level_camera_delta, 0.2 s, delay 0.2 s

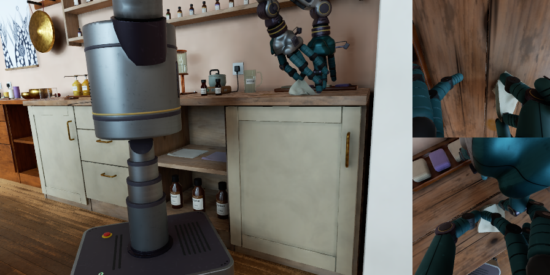R 450 0 1418, 48 82 30, 49 4 -87, 0, tips 0 -15 233, 37 126 232, 0 11 235, -37 138 227. L 568 55 1433, 7 100 6, -50 8 -86, 104, tips 0 68 232, 37 -160 210, 0 -65 234, -37 -164 207. Camera 992, -1 20 98, 100 5 0

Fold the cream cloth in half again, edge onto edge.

R502500497500500500501t500530484i500499501m500456475r500504498 L500501501500500500501t500500500i500495495m500500500r500500500
